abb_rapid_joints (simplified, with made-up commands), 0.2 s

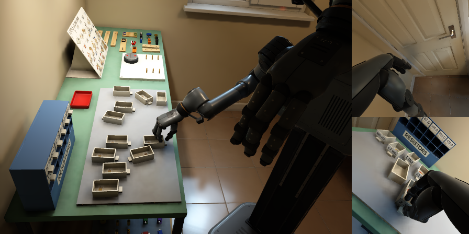R joints -44 28 5 131 2 -50 40, 339 -439 45, 9 -5 -100, 89 -46 10, 11, tips 17 32 123, 25 60 125, 6 61 124, -13 40 67. L joints 106 52 -58 91 80 -98 61, 603 60 581, 0 0 -100, -100 0 0, 96, tips 17 13 122, 29 -106 123, 6 -107 125, -18 -107 121. Torso joints 701. Camera 923 182 812, -57 -55 -61, -75 65 11
T_ROB_R: MoveAbsJ [-44.0,27.7,4.8,130.6,2.5,-50.3,39.5], v10, fine, tool0;
T_ROB_R: g_MoveTo 11.3;
T_ROB_R: Set_thumb [16.7,32.4,123.3];
T_ROB_R: Set_index [24.6,59.7,124.9];
T_ROB_R: Set_middle [5.6,60.7,124.5];
T_ROB_R: Set_ring [-13.1,40.1,66.6];
T_ROB_L: MoveAbsJ [106.3,51.7,-58.1,90.5,80.5,-97.9,60.6], v10, fine, tool0;
T_ROB_L: g_MoveTo 96.0;
T_ROB_L: Set_thumb [16.9,12.7,122.0];
T_ROB_L: Set_index [29.1,-106.0,123.5];
T_ROB_L: Set_middle [5.6,-106.9,124.6];
T_ROB_L: Set_ring [-18.0,-107.0,121.0];
Set_torso [701.4];

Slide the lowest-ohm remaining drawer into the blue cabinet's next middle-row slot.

T_ROB_R: MoveAbsJ [-43.6,27.1,4.2,129.5,1.6,-49.4,39.5], v40, fine, tool0;
T_ROB_R: g_MoveTo 3.6;
T_ROB_R: Set_thumb [16.7,35.4,123.3];
T_ROB_R: Set_index [23.8,54.4,124.1];
T_ROB_R: Set_middle [5.6,55.7,124.5];
T_ROB_R: Set_ring [-13.1,40.1,66.7];
